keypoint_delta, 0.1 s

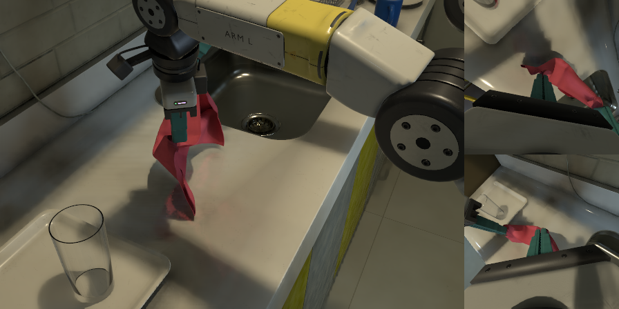R -78 431 820, -59 76 -28, -37 6 93, 2. L -87 485 662, -4 97 23, -19 -23 95, 2. Camera 654, 0 63 78, 100 0 0

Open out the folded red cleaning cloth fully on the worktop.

R509479513490496510497498503 L492467489478500493469498501
